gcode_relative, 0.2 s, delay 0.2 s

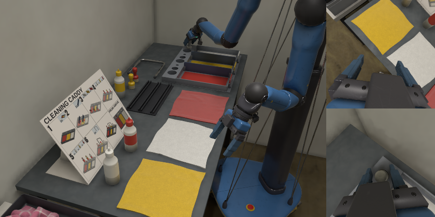R 211 -812 890, 20 -58 -79, -94 -33 0, 51. L 417 360 979, 50 7 -86, 14 -99 0, 94. Base. Camera 789 1153 1708, -16 -81 -56, -98 20 0

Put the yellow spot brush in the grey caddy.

T1 G91 G1 X-1.0 Y16.0 Z27.8 A0.4 B-0.1 C0.5 S51.3
